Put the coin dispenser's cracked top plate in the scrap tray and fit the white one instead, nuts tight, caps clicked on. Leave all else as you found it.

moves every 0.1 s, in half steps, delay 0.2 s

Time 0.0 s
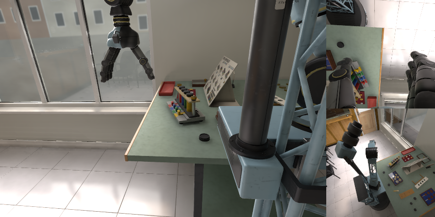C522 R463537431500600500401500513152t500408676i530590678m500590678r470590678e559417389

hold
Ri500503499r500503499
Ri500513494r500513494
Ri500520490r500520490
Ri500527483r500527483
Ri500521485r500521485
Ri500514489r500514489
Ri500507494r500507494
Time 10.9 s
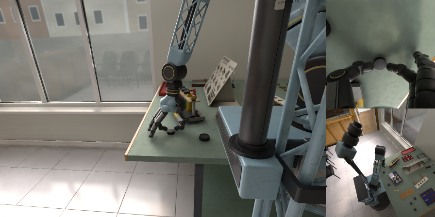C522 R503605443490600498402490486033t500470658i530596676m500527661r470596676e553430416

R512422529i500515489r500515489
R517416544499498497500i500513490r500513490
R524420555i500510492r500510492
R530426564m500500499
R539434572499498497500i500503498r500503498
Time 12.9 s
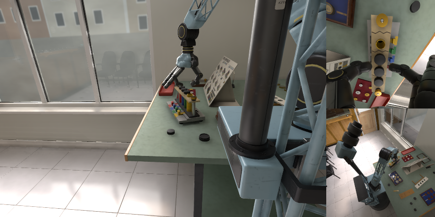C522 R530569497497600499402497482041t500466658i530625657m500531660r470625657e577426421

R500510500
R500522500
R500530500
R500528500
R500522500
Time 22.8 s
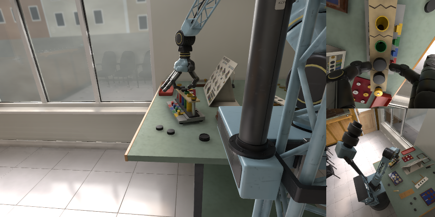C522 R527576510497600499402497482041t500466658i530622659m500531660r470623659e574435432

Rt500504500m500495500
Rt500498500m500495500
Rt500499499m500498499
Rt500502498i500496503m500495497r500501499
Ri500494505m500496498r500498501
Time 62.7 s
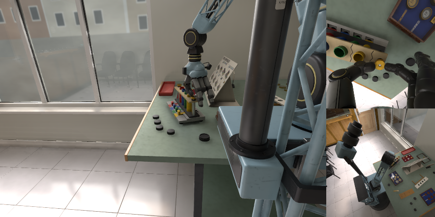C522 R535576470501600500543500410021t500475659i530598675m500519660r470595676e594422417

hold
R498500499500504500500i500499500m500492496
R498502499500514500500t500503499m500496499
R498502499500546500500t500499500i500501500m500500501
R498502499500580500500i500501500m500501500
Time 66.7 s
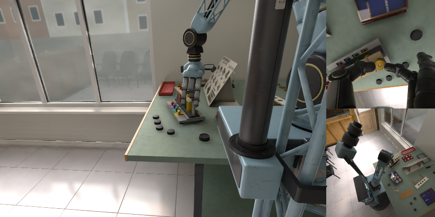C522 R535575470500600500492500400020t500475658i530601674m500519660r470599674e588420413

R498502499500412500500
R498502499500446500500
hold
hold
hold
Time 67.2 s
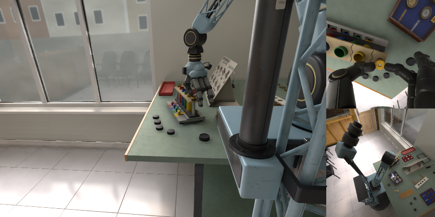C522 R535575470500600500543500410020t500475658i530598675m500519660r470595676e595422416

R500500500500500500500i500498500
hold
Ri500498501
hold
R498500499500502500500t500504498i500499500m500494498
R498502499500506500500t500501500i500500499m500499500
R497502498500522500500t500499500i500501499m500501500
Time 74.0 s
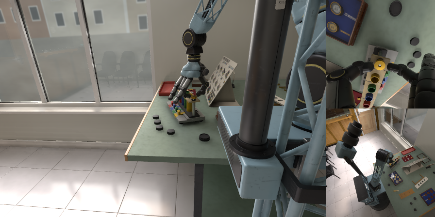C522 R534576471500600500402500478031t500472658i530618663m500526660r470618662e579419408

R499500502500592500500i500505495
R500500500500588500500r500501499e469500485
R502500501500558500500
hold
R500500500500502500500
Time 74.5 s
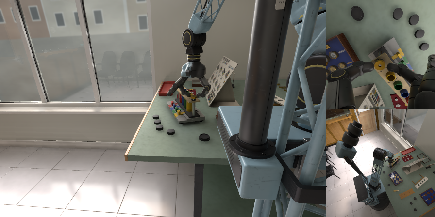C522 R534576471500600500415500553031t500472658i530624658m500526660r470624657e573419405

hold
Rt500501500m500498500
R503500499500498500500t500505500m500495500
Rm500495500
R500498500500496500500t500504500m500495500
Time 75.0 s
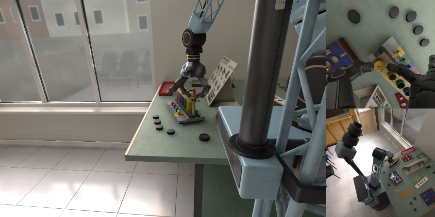C522 R535576471500600500416500554028t500473658i530624657m500524660r470624657e573419405

Rt500500499m500495500
R500500500500496500500m500498499
R500500500500492500500t500502498i500497503m500496497r500496504
R500500500500462500500i500495504r500493506
R501500498500426500500t500504498i500493505m500495498r500493506
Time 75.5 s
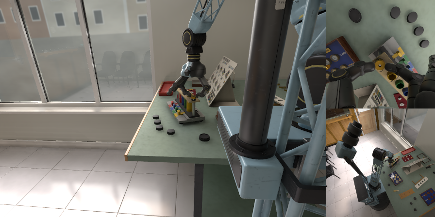C522 R535575471500600500413500550022t500475658i530624657m500520660r470624658e573418405

R501500498500408500500t500505498i500492506r500495504
R501500498500404500500i500494505m500494498r500494504
R501500498500404500500t500506498i500494504m500493498r500494505
R500500500500406500500t500506497i500492505m500492497r500492505
R500500500500406500500t500507497i500492505r500492505
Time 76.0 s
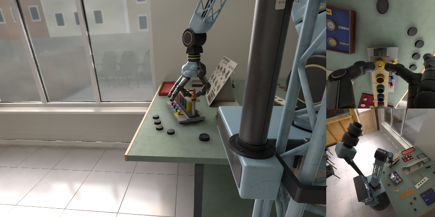C522 R535575470500600500404500471022t500475658i530613666m500520660r470614666e580419408

R500500500500406500500t500508496i500493504m500491496
R500500500500406500500i500493504r500492504
R500500500500406500500i500493504r500492504
R500500500500404500500i500494503r500492504e525506516
R497500501500404500500i500494503r500493503
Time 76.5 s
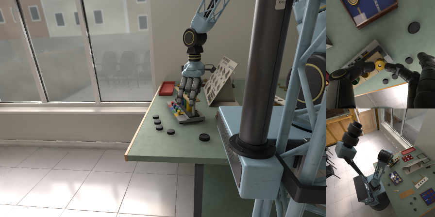C522 R535575470500600500464500407021t500475658i530602672m500520660r470602673e588420412

R497500501500406500500i500495503
R498500499500410500500
R498502499500442500500
R497502498500480500500
hold
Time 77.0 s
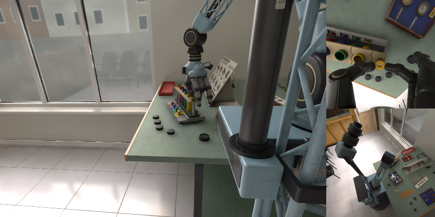C522 R536575470500600500542500409021t500475658i530596676m500520660r470595676e595422417

hold
R500500500500500500500
hold
hold
hold
R498500499500504500500t500505498m500494498
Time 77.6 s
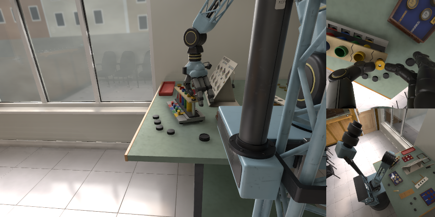C522 R536575470501600500543500410021t500475658i530595676m500520660r470595676e595422417

R497502498500514500500t500501500m500498500
R497502498499546502500t500499500m500501500
R497500498500580500500
R498500499500594500500t500498500m500502500
R498500499500596500500t500498500m500502500
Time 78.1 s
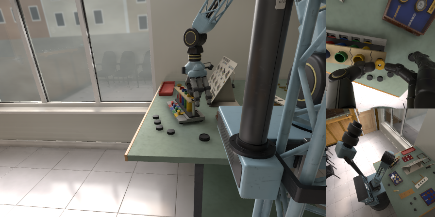C522 R535575470500600500511500401022t500474658i530595676m500520660r470595676e592421415

R500500500500596500500t500496500i500502499m500504500r500502499
R499500502500594500500i500505497m500504500r500505498
R499500502500594500500t500499500i500516491r500515492
R499500502500596500500i500520488r500517490
R499500502500596500500t500501500i500519487m500501500r500516490
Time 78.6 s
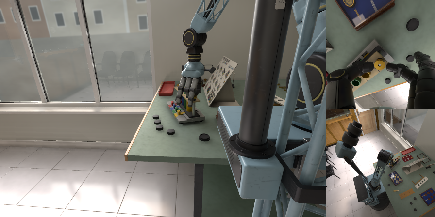C522 R535575470500600500428500430030t500471658i530602673m500525660r470601673e584419411

R500500500500594500500i500513491r500513491
R500500500500594500500i500509493r500510493
R500500500498594499500r500508494
R500498500498594499500
R500500500500588500500i500503498r500502498e470498484
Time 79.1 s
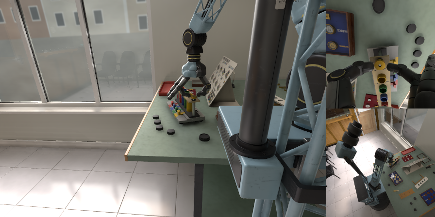C522 R535576471500600499403500524030t500472658i530622659m500525660r470624658e577419407

R500500500500554500500
R500500500500518500500i500502498
Rr500503497
hold
Rt500502500m500498500r500503497
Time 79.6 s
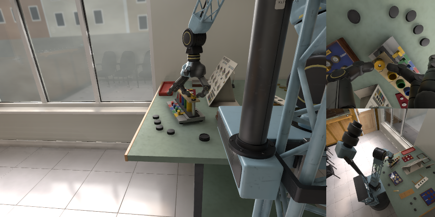C522 R535576471499600500416500555030t500472658i530625657m500526660r470622660e573419405

R500500500501498498500t500505500m500495500
R503498499501496498500t500505500m500495500
R501498498500496500500t500504500m500495500
R501500498500496500500t500498500m500495500
R500502500500496500500t500500499i500499501m500498499r500503497
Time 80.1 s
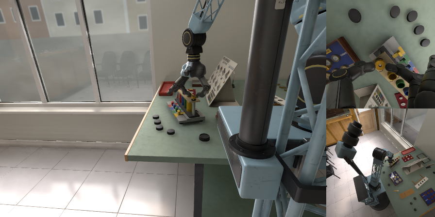C522 R535575471500600500415500553022t500475659i530625657m500521660r470621660e573418405

R501502498500490500500t500502498i500495504m500495497r500501499
R501500498500458500500i500493506r500499501
R501500498500424500500t500503499i500493506m500494498r500498502
R501500498500408500500i500492506r500498501
R501500498500404500500t500504498i500493505m500494498r500497502
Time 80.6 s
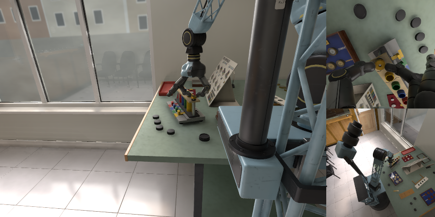C522 R535575471500600500401500514022t500475658i530618663m500520660r470619662e575418406

R501500498500404500500t500505498i500494504m500493498r500496503
R501500498500406500500i500492505m500492497r500492506
R501500498500406500500t500506497i500492505
R501500498498406499500t500507497i500492505m500491496r500493505
R501500498498406499500i500492505m500490496r500495503
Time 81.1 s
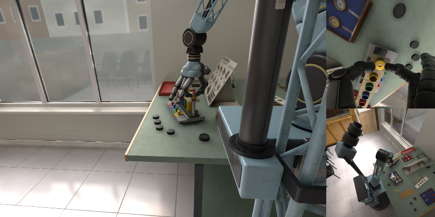C522 R535575470500600500422500437021t500475658i530607670m500520660r470611668e583419410

R501502498499406502500i500493504r500496503
R501500498499406502500
R500500500500404500500e526506514
R500500500500404500500t500507496i500497501r500501499
R498500499500412500500
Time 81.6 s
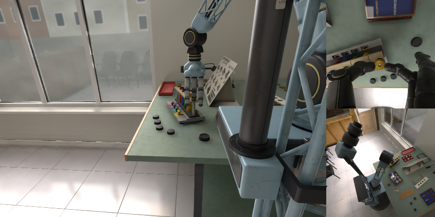C522 R535575470500600500502500400021t500475659i530599675m500519660r470606672e591421414

R498502499500446500500i500497501
hold
hold
hold
R500500500500500500500
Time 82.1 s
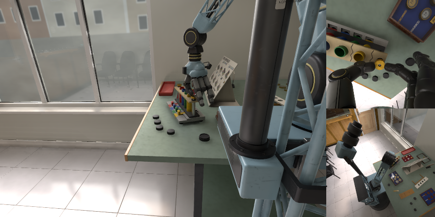C522 R536575470501600500543500410021t500474659i530595676m500519660r470603674e596422417

hold
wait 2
R498500499500504500500t500505498m500494498r500503498
R497502498500514500500t500501500m500499500r500501500
R497502498500546500500t500499500m500501500
R497502498500580500500
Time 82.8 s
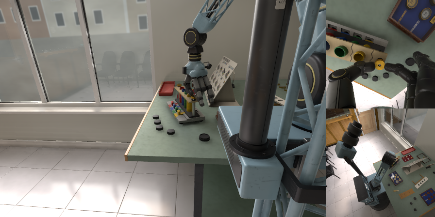C522 R535575470501600500541500409021t500474659i530595676m500519660r470602674e595422417

R498500499500594500500t500498500m500502500r500500501
R500500500500596500500t500498500m500502500r500498501
R500500500500596500500t500495500i500504498m500505500r500502499
R497498501500596500500t500496500i500507497m500505500r500506496
R499498502500594500500t500499500i500515492r500512492
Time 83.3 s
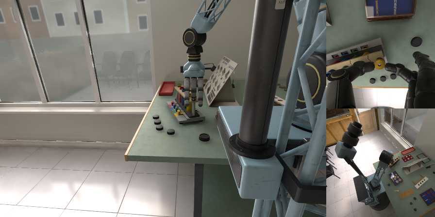C522 R535575470500600500466500406025t500472658i530595676m500521660r470600675e587420412

R500500500500594500500t500502500i500519489r500515489
R500500500500592500500i500516489r500512492
R499500502500590500500i500512491r500517487
R501500503500590500500i500505496r500512490
R501500503500590500500i500509492r500508493
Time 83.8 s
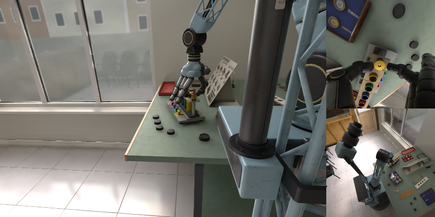C522 R535575470500600500405499468031t500472658i530617664m500526660r470613667e580419409

R502498501501590498500i500505496r500505496
R503498499501590498500i500504497
R501500498500562500500e477498488
R500500500500524500500
R500500500500504500500
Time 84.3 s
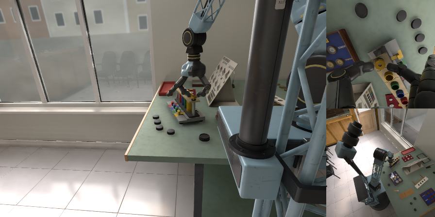C522 R535575471500600500415500552030t500472658i530624658m500526660r470624657e574418405

hold
Rm500499500
Rt500504500m500495500
R500500500500498500500t500505500
R500502500500496500500m500495500
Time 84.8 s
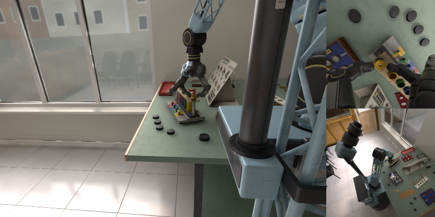C522 R535575471500600500416500554026t500474658i530624658m500523660r470625657e573418405

Rt500504500m500495500
R500500500500496500500t500499499m500499499
R500500500500496500500t500501498i500499500m500495497r500497502
R500502500500470500500t500503497i500496504m500493496r500493506
R501500498500432500500t500502498i500495504m500496498r500493506
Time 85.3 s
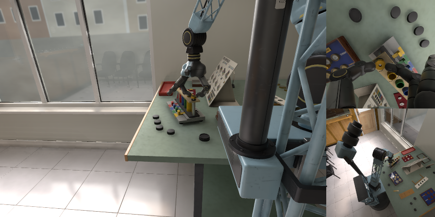C522 R535575471500600500414500551022t500475658i530623659m500521660r470624658e573418405

R501500498500410500500t500504499i500497502m500495499r500492506
R501500498498404499500t500504498i500496503m500494498r500492506
R501500498498404499500t500505498i500493505m500493498r500492505
R501500498500406500500i500492506m500492497r500492505
R501500498499406502500t500506497i500492505r500492505
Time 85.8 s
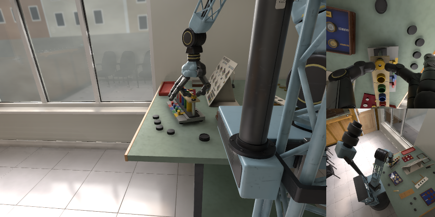C522 R535575471500600500403500474022t500475658i530615665m500520660r470612667e579419408

R501500498500404500500t500507497i500493504m500491496r500492505
R501500498500404500500i500494504m500490496r500492505
R501500498500406500500i500492504r500493504
R500502500500406500500
R500502500500406500500e526508514
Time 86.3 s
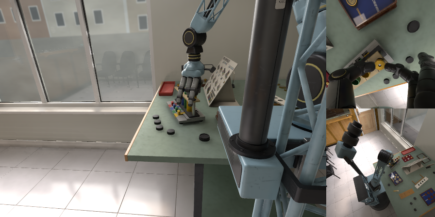C522 R535575470501600500461500408021t500475658i530604672m500519660r470600674e588420413

R500502500499406502500i500495502r500497501
R500502500497406501500
R498502499500434500500
R498502499500474500500i500498501r500498501
R499502497500496500500
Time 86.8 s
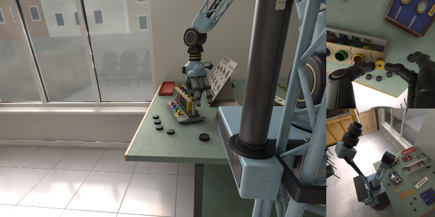C522 R535575470500600500541500409021t500475658i530596676m500520660r470596676e596422417

hold
R500500500500500500500
hold
hold
hold
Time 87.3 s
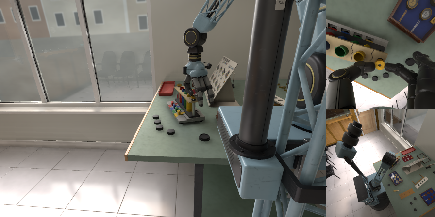C522 R535575470500600500544500410021t500475658i530595676m500520660r470594677e596422417

hold
R498500499500504500500t500504498m500495498
R498502496500514500500t500499500m500499500
R497502498500546500500m500501500
R497502498500580500500t500499500
R498500499500594500500t500499500m500502500
R500500500500596500500t500498500m500502500
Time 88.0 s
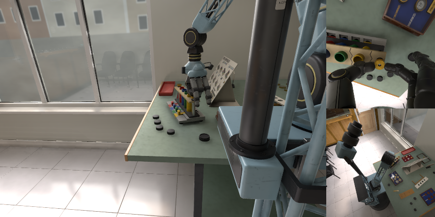C522 R535575470500600500511500401023t500474658i530594676m500520660r470594677e593421415

R502500501500596500500t500495500m500504500
R500500500500594500500i500502499m500504500r500502499
R498498499500594500500t500499500i500515492m500504500r500516491
R500500500500594500500t500501500i500517491m500502500r500523487
R499500502500594500500t500502500i500516490r500522486
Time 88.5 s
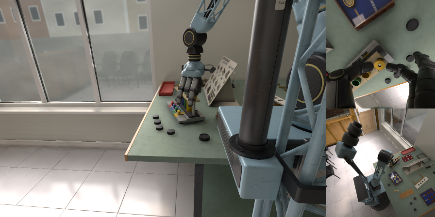C522 R535575470500600500428500430031t500470658i530599674m500525660r470598675e585419410

R499500502498592499500i500515490r500514489
R499498502498590499500i500513491r500506495
R501498503500590500500t500501500i500509493r500508493
R502500501500592500500
R502500501500590500500i500503497r500504496
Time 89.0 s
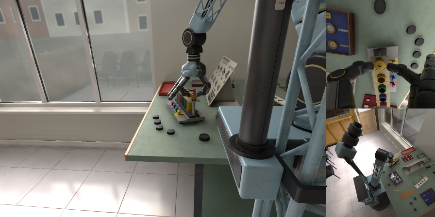C522 R535575471500600499401500512030t500472658i530622659m500525660r470621661e578419407

R502500501501560498500r500501499
R500500500501524498500r500501499
R501500498500504500500i500504497
hold
Rt500501500i500502498m500499500r500502498
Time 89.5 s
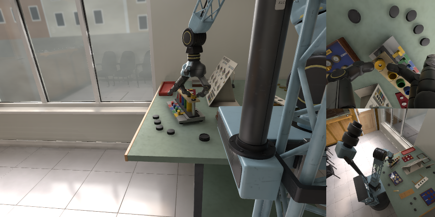C522 R535575471500600500416500555030t500472658i530623659m500525660r470623658e574419405

R500500500500498500500t500505500m500495500
R500500500500496500500
Rt500504500m500495500r500502498
R500500500500496500500t500499500m500495500
Rt500500499m500498499r500502498
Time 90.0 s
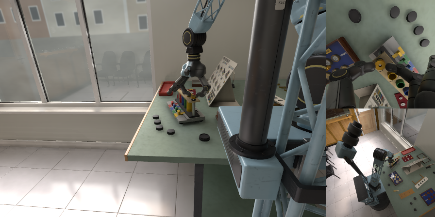C522 R535575471500600500415500553022t500475658i530625657m500521660r470623659e575418405

R500502500500494500500t500502498i500496504m500495497r500500499
R503502499500466500500i500493506r500498502e502500501
R501500498500428500500t500504499i500493506m500495498r500497502
R501500498500408500500r500499501
R501500498500406500500i500495503r500499500
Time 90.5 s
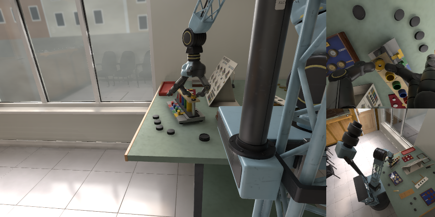C522 R535575471500600500404500527022t500475658i530619662m500520660r470618663e576419406

R501502498500406500500t500504498i500495503m500494498r500500499
R501502498500404500500i500494504r500499501
R501502498500404500500t500505497i500492505m500493497r500492505
R500502500500406500500t500506497i500492505m500492497
R500502500500406500500i500492505m500491496r500496503
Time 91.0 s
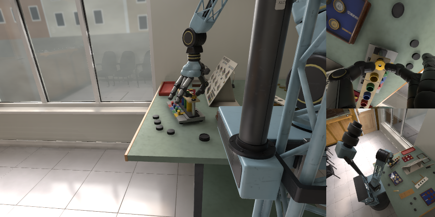C522 R535575470500600500426500433021t500475658i530609668m500520660r470612668e583419410

R500502500500406500500t500507497i500492504r500502498
R500500500500406500500i500492504r500504497
R500500500500406500500i500493504r500501499
R500500500498404499500e529508518
R500502500498408499500
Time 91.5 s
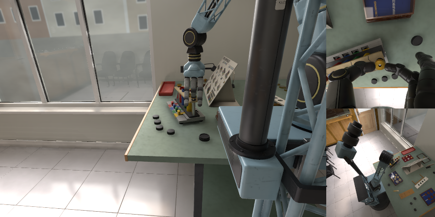C522 R535575470501600500498500400021t500475658i530599674m500520660r470604672e592421414

R500502500499438502500i500497501
R499500497499476502500
hold
hold
R500500500500500500500
